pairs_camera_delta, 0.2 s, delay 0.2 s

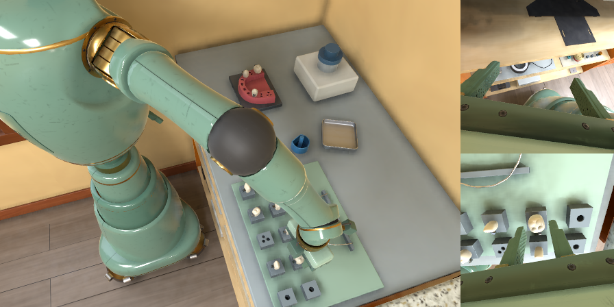R 173 247 841, 0 56 83, 44 75 -50, 36. L -248 -166 1296, 74 52 43, -16 75 -64, 110. Base. Camera 1787, -1 -56 -83

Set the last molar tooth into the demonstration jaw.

R: position x=+1 y=+10 z=+17 rotation rx=+0.0 ry=-1.3 rz=-1.8 | L: position x=+0 y=+0 z=+0
